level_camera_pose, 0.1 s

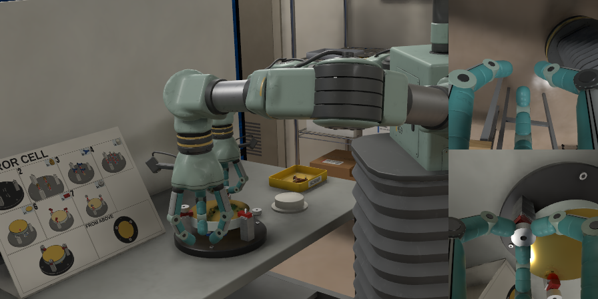R -31 558 1568, 0 100 0, -4 0 -100, 20, tips 0 -18 132, 16 9 132, -16 9 131. L -64 437 1029, 0 100 0, -2 0 100, 29, tips 0 23 146, 20 -11 147, -19 -11 147. Base. Camera 647, -2 27 96, 100 6 0
R492639642500600500496500400020t500500500i500500500m500500500 L484609507500600500498500600029t500500500i500500500m500500500 B500500500

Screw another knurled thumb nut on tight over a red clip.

R492639642500600500438500421005t500503499i494498497m505496497 L484609507500600500498500600030
